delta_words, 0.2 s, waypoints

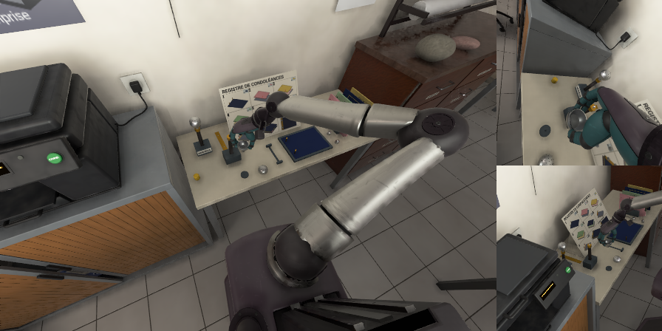R -21 566 488, 0 100 0, -95 0 32, 40, tips 15 17 124, 24 72 125, 7 73 125, -10 42 56, -22 42 51. Camera 777, 0 82 57, 100 0 0

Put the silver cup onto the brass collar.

R left 21 up 20 away 30 tipaway 0 close 15t501522496i499489498m500488496r500500500l500500500
